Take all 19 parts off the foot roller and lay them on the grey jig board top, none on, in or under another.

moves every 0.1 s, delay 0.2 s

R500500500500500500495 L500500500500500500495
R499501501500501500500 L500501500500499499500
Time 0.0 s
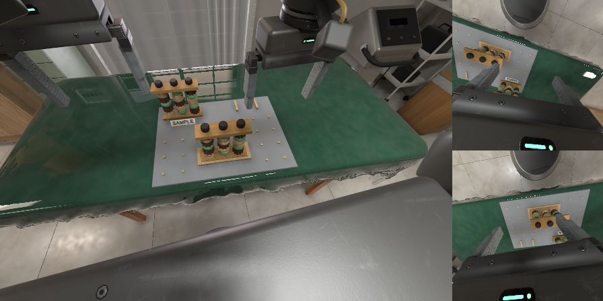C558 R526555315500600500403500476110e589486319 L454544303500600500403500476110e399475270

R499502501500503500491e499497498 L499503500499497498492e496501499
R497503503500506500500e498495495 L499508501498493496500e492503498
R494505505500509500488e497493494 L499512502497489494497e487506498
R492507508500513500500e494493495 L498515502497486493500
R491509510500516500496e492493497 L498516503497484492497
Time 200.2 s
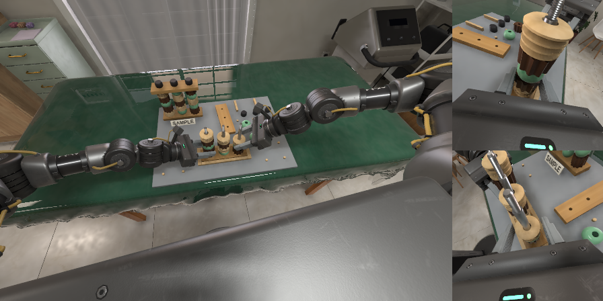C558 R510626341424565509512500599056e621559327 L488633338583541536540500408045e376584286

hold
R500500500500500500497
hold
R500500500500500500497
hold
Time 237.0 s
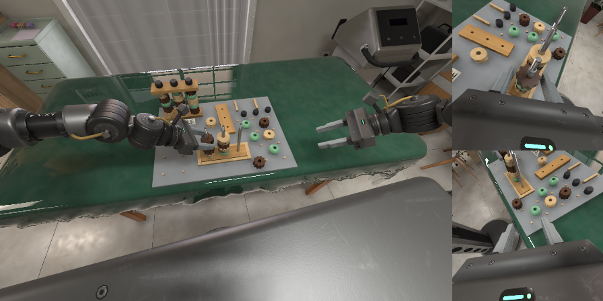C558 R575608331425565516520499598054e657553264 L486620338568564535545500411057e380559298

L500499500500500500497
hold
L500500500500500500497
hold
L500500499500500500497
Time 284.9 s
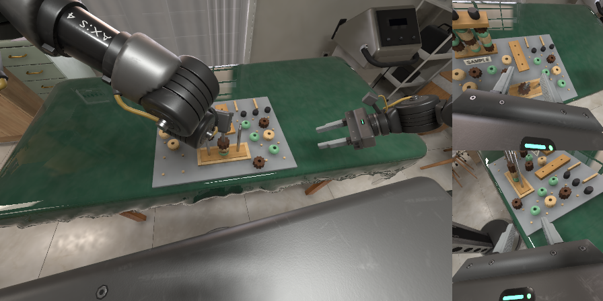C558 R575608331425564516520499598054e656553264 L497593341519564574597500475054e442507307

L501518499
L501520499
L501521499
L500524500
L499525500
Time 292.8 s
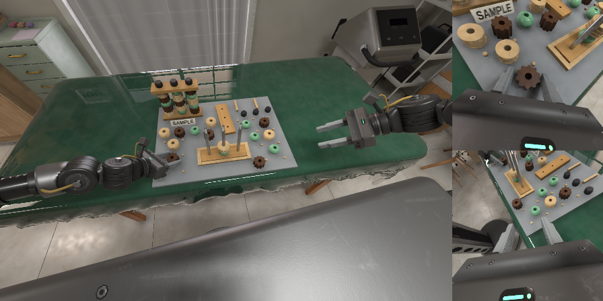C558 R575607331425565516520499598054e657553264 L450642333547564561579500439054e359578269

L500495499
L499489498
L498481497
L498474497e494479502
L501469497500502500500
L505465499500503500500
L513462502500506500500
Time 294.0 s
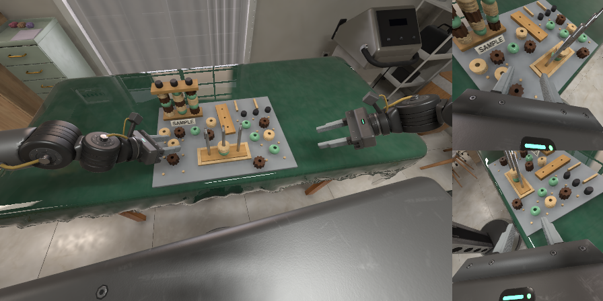C558 R575608331425565516520499598054e657553264 L458613334554564555571500430054e361553280

L527466507500507501500
L529471506
L528479506499494500500e529473525
L527484506499485500500
L527490505500481500500
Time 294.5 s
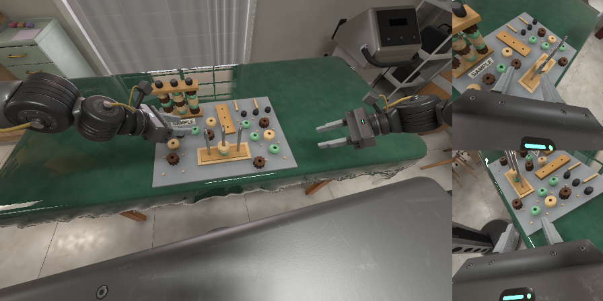C558 R575608331425565516520499598054e657553264 L470597337559564549563501422054e369541288

L529492505501480500500
L528496504500480500500
L529497502500480500500e588452523
L529498502500481500500
L528498502501481501500
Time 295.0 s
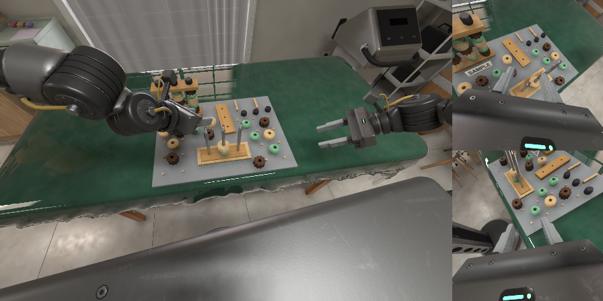C558 R575607331425565516520499598054e657553264 L486591340540565565585499448054e406518306

L525501502500482501500
L520504501500484500500
L511509500500490500500
L504514500
L500518501
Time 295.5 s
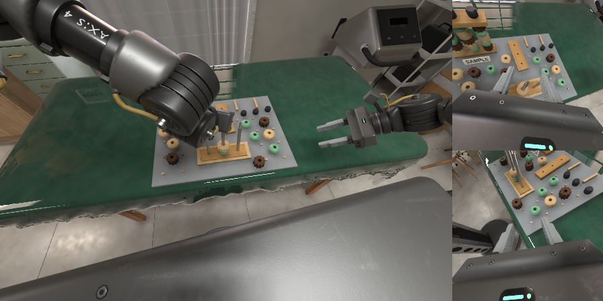C558 R575607331425565516520499598054e656553264 L498592341519564574597500475054e443507307

L500519500
L500521499e509514506
L500523499
L500525500
L500525500
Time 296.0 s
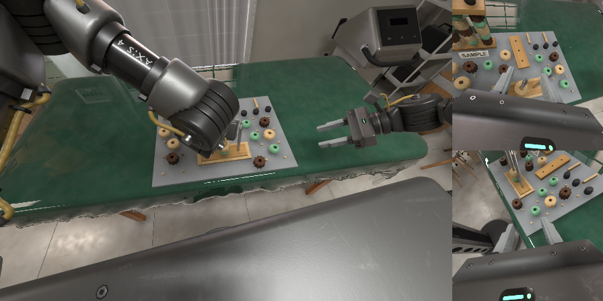C558 R575607331425565516520499598054e657552264 L499602341518565574597500477054e448515310

L500524500
L500524500
L500525500
L500526500
L499525500e499527505
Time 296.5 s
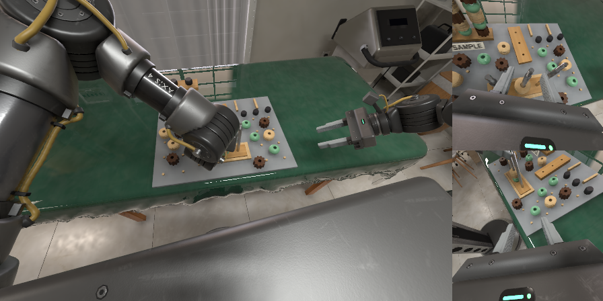C558 R575607331425565516520499598054e657553264 L499615341518565574597500477054e451527313

L499525500e494533506
L499525500
L500524499e493532505
L500519499e491528503
L499514499e490524502
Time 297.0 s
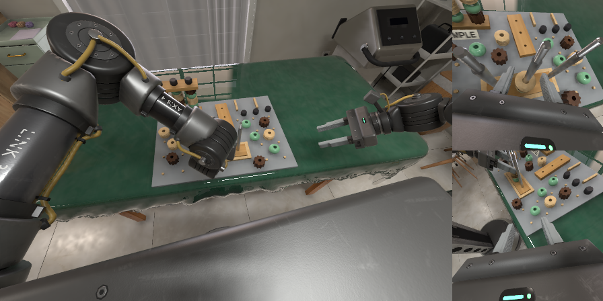C558 R575606331425565516520499598054e657552264 L499627341518565574597500477054e449541316

L499508500
hold
hold
hold
hold
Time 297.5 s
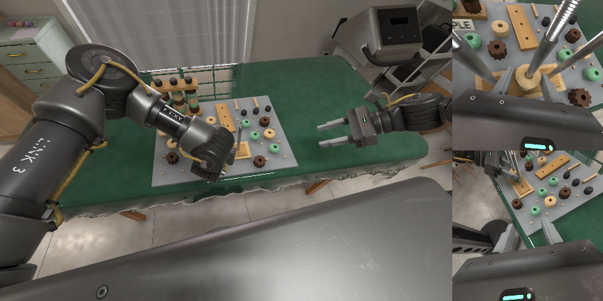C558 R575606331425565516520499598054e657553264 L499632341518565574597500477054e446547316

L500500499500500500497
hold
hold
L499500500500500500497
hold
L499500500500500500497
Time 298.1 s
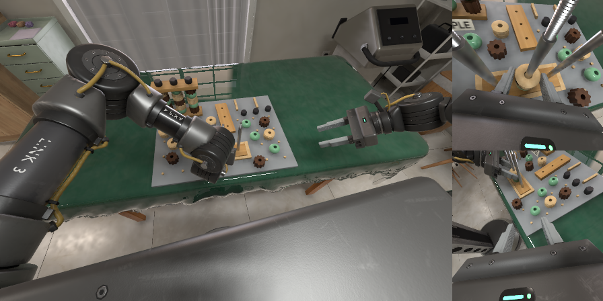C558 R575606331425565516520499598054e657553264 L499632341518565574597500477048e446547316

L500500500
L500500500500500500497
hold
L500500500500500500497
L500497500500500500497
L500493500500500500497
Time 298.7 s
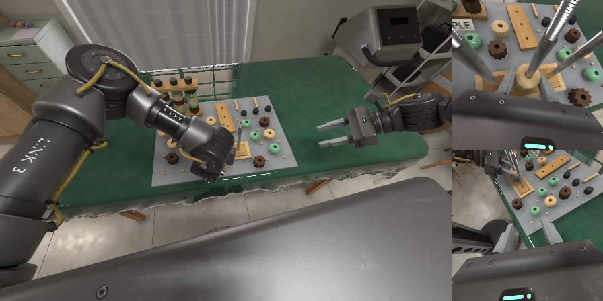C558 R575606331425565516520499598054e657553264 L499632341518565574597500477044e446547316

L500487500500500500497
L500482500500500500497
L500478500500500500497
L500478500500500500497e503477498
L500477500501500500497e508470496
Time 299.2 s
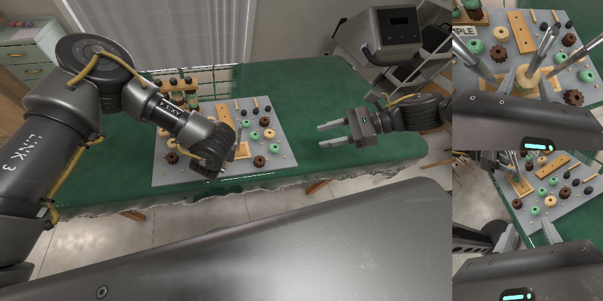C558 R575606331425565516520499598054e657553264 L499625341518565574597500477044e446541316

L499477500500500500497e508468494
L499478500500500500497
L500478500500500500497
L500477500500500500497e500476494
L499478500500500500497e503470492
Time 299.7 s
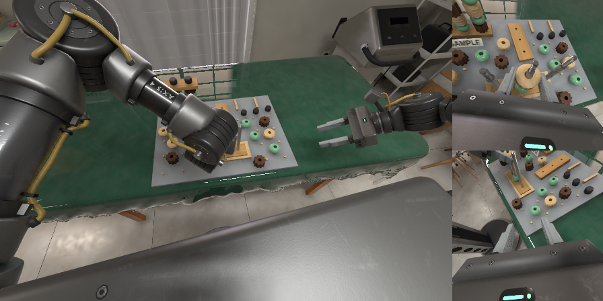C558 R575606331425565516520499598054e657553264 L499614341518564575597500477044e448530314

L500478500500500500497e503469491
L500478500500500500497
L500478500500500500497
L500477500
L499477500500500500497
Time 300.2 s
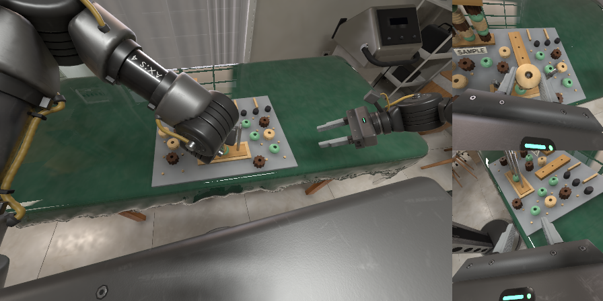C558 R575606331425565516520499598054e657553264 L499602341518564574597500476044e448515310

L497477499500500500497
L493481496500505500497
L487488494500512500497
L482495492500518499497
L479499491500520499497
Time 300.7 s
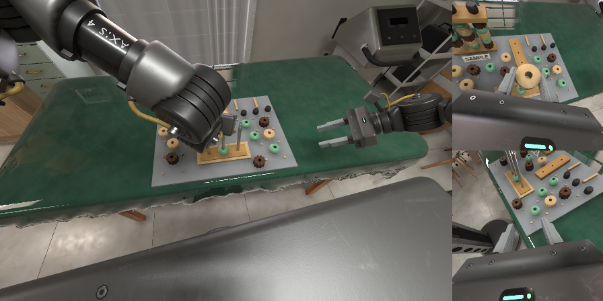C558 R575606331425564516520499598054e656553264 L496592340523564573595501469044e436508308

L478500490500520500497
L479500489500520500497
L481502489500520500497
L480503489500520499497
L480506489500520499497
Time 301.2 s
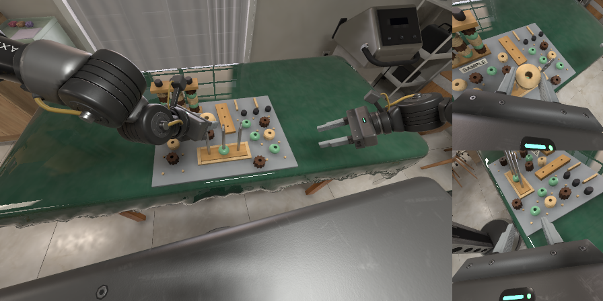C558 R575606331425565516520499598054e657553264 L486592334546565561579501439044e396524304

L481510489500519499497
L484518488500513500497
L485529486
L488537486500499500500
L491542486500497499500
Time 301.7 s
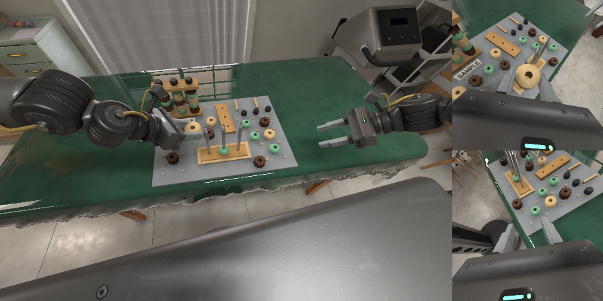C558 R575606331425565516520499598054e657553264 L478598329560564547561501421044e375540294

L492543487500497500500
L491542487500497500500
L491540488500497500500
L493537489500497500500e492539479
L495532492
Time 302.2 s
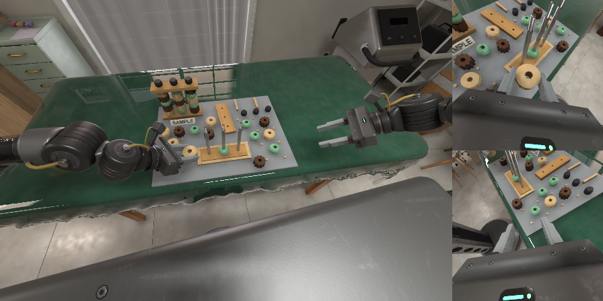C558 R575606331425565516520499598054e657553264 L472621322558564550565500424044e367568284

L497528495
L498523497
L499519498
L500516499
L501515500
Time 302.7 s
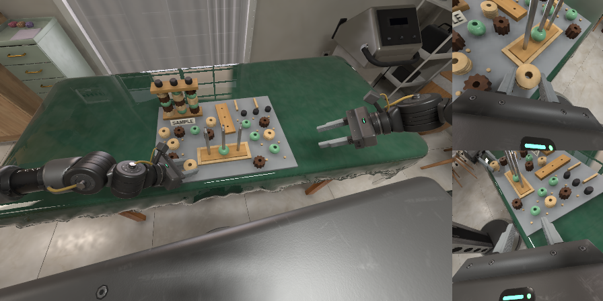C558 R575607331425565516520499598054e657553264 L471635319557565551566500425044e366582276

L501514500
L500512500
L500508500
L500504500
hold
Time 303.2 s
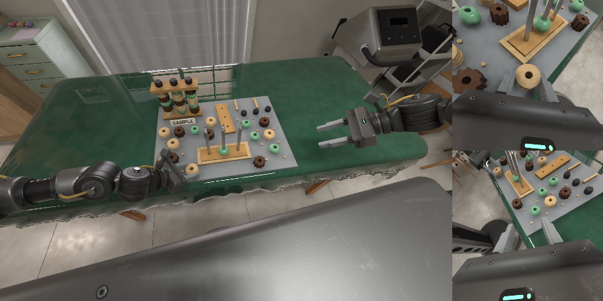C558 R575607331425565516520499598054e657553264 L471642319557564551566500425044e367588273

hold
L500500500500500500514
L500500500500500500510
hold
hold
hold
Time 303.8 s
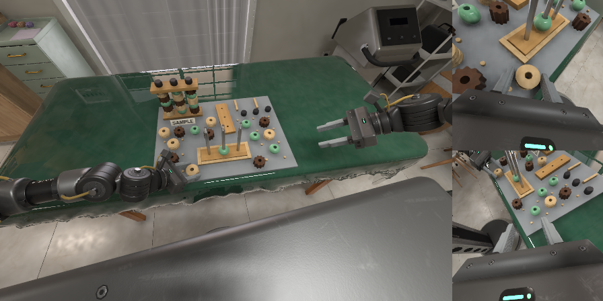C558 R575607331425565516520499598054e657553264 L471642319557564551566500425054e367588273

hold
L499495498
L498489497
L496480497
L496474498
L498467500e496468516
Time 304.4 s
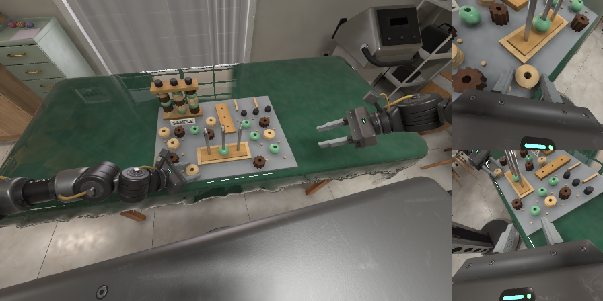C558 R575607331425565516520499598054e657553264 L471639319557564551566500425054e366585274

L501463504500501500500
L504460510500502500500
L507458516500503500500
L509456518499503500500e511448525
L510455518499503500500
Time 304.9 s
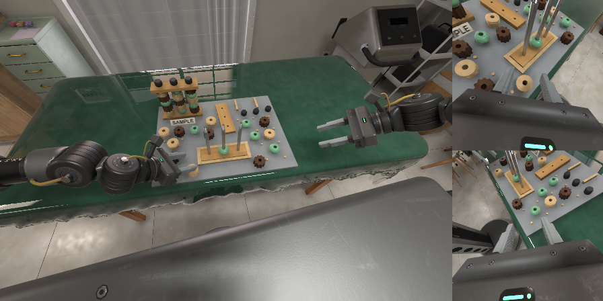C558 R575606331425565516520499598054e657553264 L470623320558564550565500424054e365570281

L511457517500503500500
L512462517
L515468517500499500500
L518475516500494500500
L519482513500488500500e537465525
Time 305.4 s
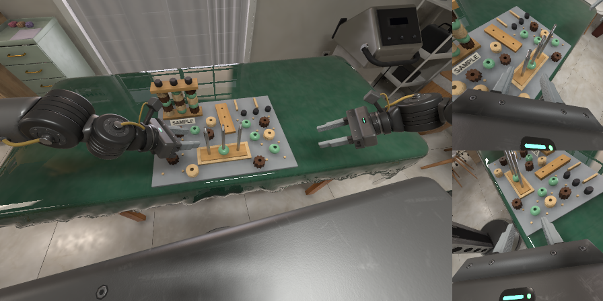C558 R575606331425565516520499598054e657553264 L476599330560564548562500421054e373544293

L520486511500483501500
L520491509500480501500
L521494509500480500500
L522496509500480500500
L521497509500479500500
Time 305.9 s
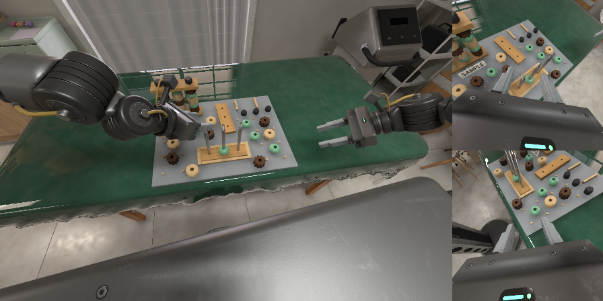C558 R575606331425565516520499598054e657553264 L486592336546565561580500440054e399524306

L521498508501479501500
L521499507501480501500e587464494
L517504505500485500500e570474489
L511509503500490500500
L504513502500495500500
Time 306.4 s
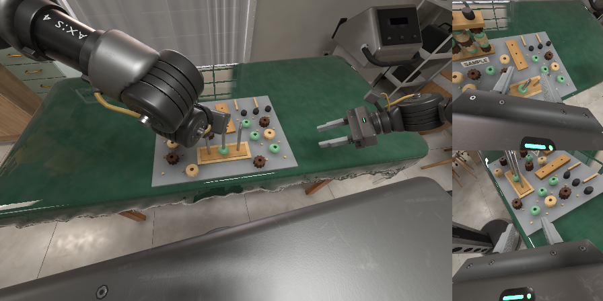C558 R575606331425565516520499598054e656553264 L497590340523564573595500470054e440506307

L500516501500498500500
L499518500
L500520499
L500522499
L499525499
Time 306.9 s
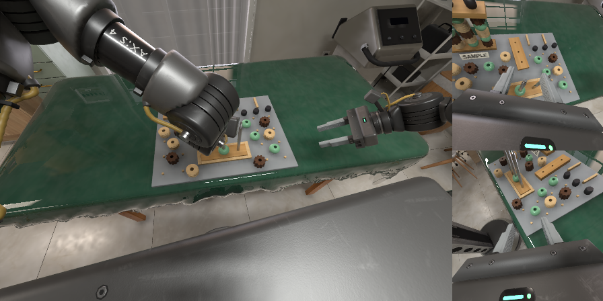C558 R575606331425565516520499598054e657553264 L499597341518564575597500477054e448509308

L498525499
L498524499e502525508
L499524500
L499526500
L499526500
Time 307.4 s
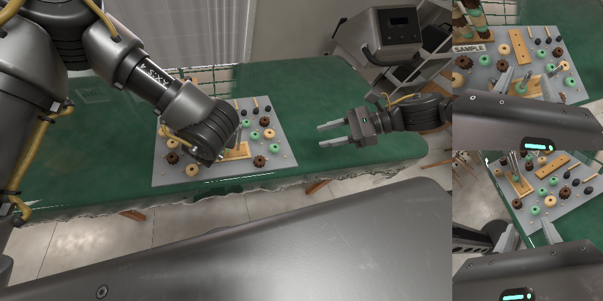C558 R575606331425565516520499598054e657553264 L499609341518564575597500477054e450520311

L500525499
L499524499e499526505
L499523500
L499524500e492531505
L501524500e488537505
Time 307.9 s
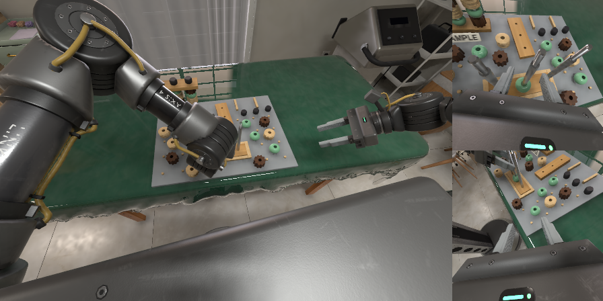C558 R575606331425565516520499598054e657553264 L498623341518564575597500477054e450536315

L500524500e485538504
L500524500e485537502
L500520499e487531500
L500513499e490522500
L500506500
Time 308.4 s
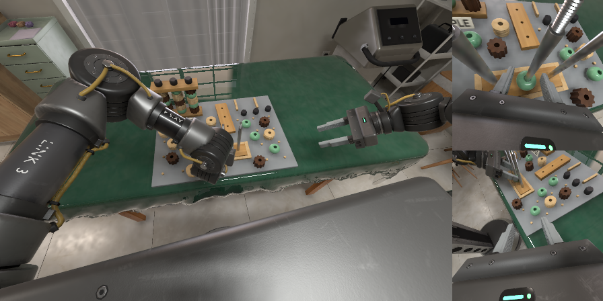C558 R575606331425565516520499598054e657553264 L499636341518564574597500477054e444554316

hold
hold
hold
L500500499500500500497
L500500499500500500497
L500500499500500500497
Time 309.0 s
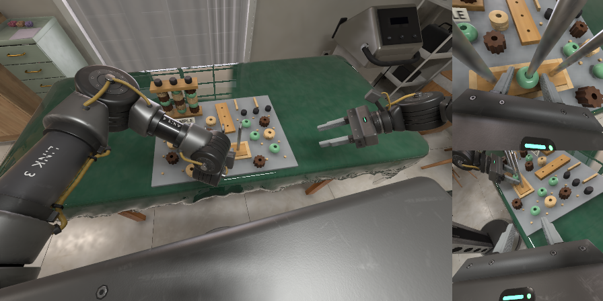C558 R575606331425565516520499598054e657553264 L499638341518564575597500477054e442556316

L499500500500500500497
hold
L500500500500500500497
hold
L500500500500500500497
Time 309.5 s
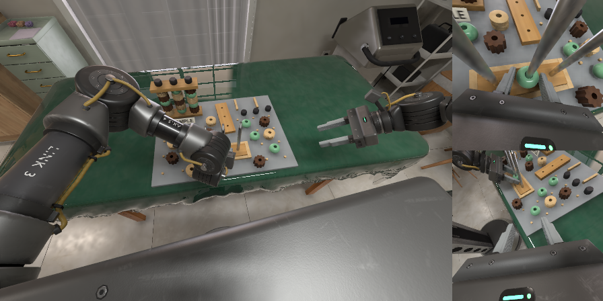C558 R575606331425565516520499598054e657553264 L499638341518564575597500477045e443556316

hold
L499500500500500500497
hold
L500500500500500500497
L500497500500500500497
L500492500500500500497
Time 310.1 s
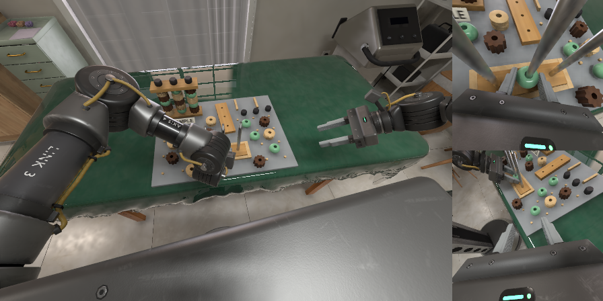C558 R575606331425565516520499598054e657553264 L499638341518564575597500477042e442556316

L500486501500500500497
L501480501500500500497
L500476501500500500497e504477500
L500474501500500500497e509468500
L500474501500500500497e510466499
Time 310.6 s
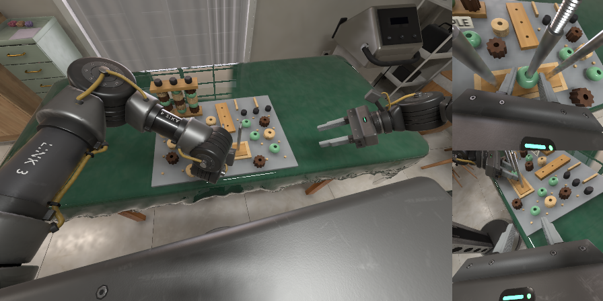C558 R575606331425565516520499598054e657553264 L499630341518564574597500477042e443550317

L500475501500500500497e509467498
L500475501500500500497e509466496
L501476501500500500497e509468495
L501476500500500500497
L501475500500500500497e503473494
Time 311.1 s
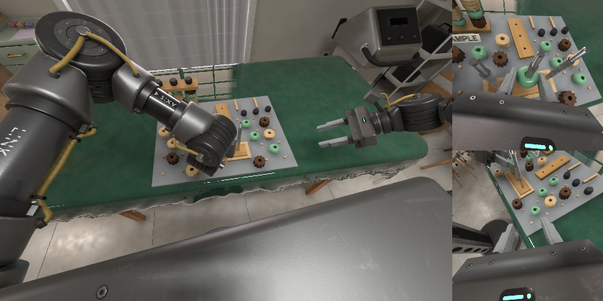C558 R575606331425565516520499598054e657552264 L499620341518565574597500477042e447536316

L500476500e505468491
L500475500501500500497
L500474500501500500497e500472491
L500475500500500500497
L500476500500500500497
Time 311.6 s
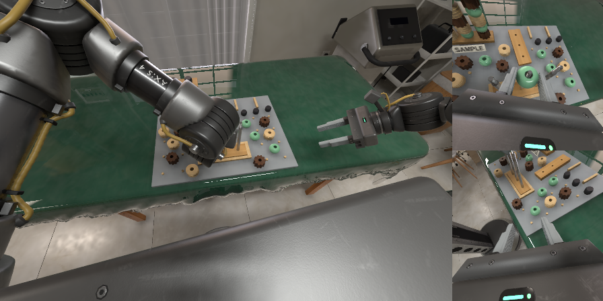C558 R575606331425565516520499598054e657553264 L499605341518564575597500477042e448518311

L500476500500500500497
L496477499500503500497
L491479497500507500497
L483485495500512500497
L476493493500516500497
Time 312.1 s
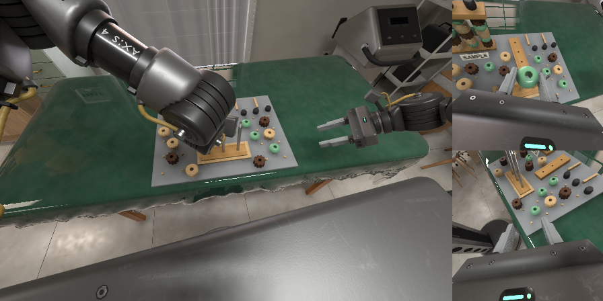C558 R575606331425564516520499598054e656553264 L497593340521564574596500473042e440509308

L472499491500519499497
L471501491500520499497e400546491
L470501491500521500497
L470502490500521500497
L472503489500521499497
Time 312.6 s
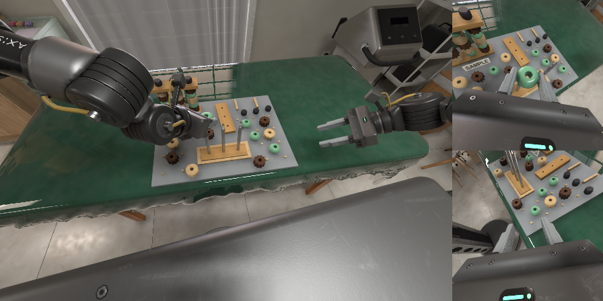C558 R575606331425565516520499598054e657552264 L486591337541564565585500447042e407518307

L474507488500521499497
L474513487500516499497
L472521485500507500500e464528468
L472529484500499500500
L474535483500494500500
